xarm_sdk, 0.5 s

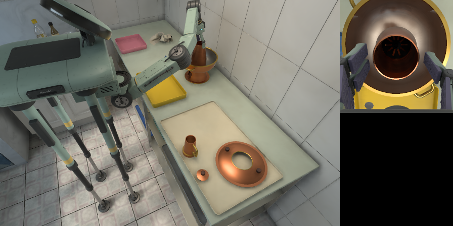R 805 284 275, 27 2 -96, 9 -100 0, 84. Base. Camera 229 -826 945, 20 64 -74, 95 -32 -1
arm.set_servo_cartesian([804.8, 283.8, 275.3, -180.0, -15.5, 5.1])
arm.set_gripper_position(592)
base.move(0.0, 0.0, 0.0)

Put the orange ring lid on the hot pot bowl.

arm.set_servo_cartesian([802.2, 271.1, 306.8, -179.9, -15.4, 2.6])
base.move(0.0, -0.2, 0.0)
